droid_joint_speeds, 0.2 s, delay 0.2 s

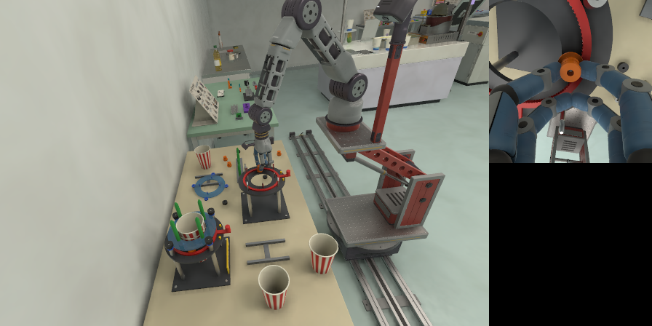R joints -24 36 120 0 24 99, 665 194 186, 1 0 -100, 26 -97 0, 13, tips 18 -14 146, 18 15 146, -18 7 143, -18 -4 143. Torso joints 501. Base. Camera 739 1102 830, 1 -83 -56, -99 6 -11

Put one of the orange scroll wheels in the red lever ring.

[0.00, 0.00, 0.00, 0.00, 0.01, 0.00, 0.86, 0.000, -0.090, 0.035, 0.000, 0.128, 0.052, 0.000, 0.073, 0.032, 0.000, -0.072, 0.032, 0.000, 0.000, 0.000, 0.00]
